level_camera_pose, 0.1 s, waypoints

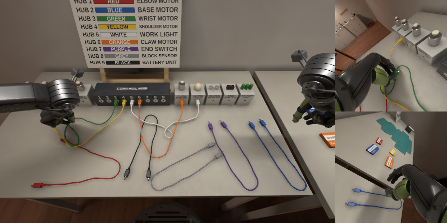R 428 406 287, 0 100 3, 100 0 -1, 23, tips 15 28 125, 24 66 126, 6 65 126, -10 41 66, -21 39 60. L -370 485 340, 1 99 13, 99 1 -11, 5, tips 14 -36 124, 24 -58 126, 4 -56 125, -10 -43 56, -22 -42 51. Base. Head 0 52. Camera 551, 0 79 62, 100 0 0
R607601322500600503600500499023t500500500i500500500m500500500r500500500l500500500 L408621335501599513599501489005t500500500i500500500m500500500r500500500l500500500 B500500500 E500500

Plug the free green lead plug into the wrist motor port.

Rt500499500m500500499l499500500 L407624343500600509600501498000t504471487i497515494m500513493 B500499500 E498499
